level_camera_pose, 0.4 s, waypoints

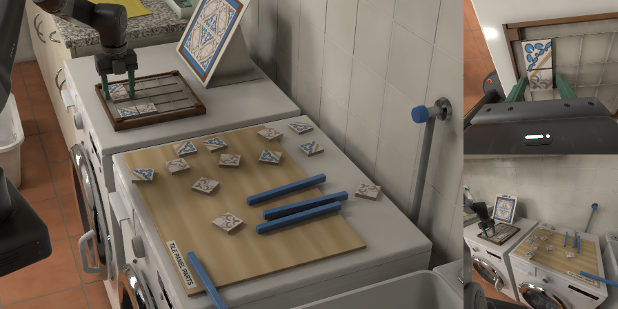R -331 892 1741, 0 100 0, 93 0 36, 62. Base. Camera 928, -1 54 84, 100 1 0
R417723685500600500593500536062 B500500500

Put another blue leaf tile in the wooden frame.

R419713678500600500594500535062
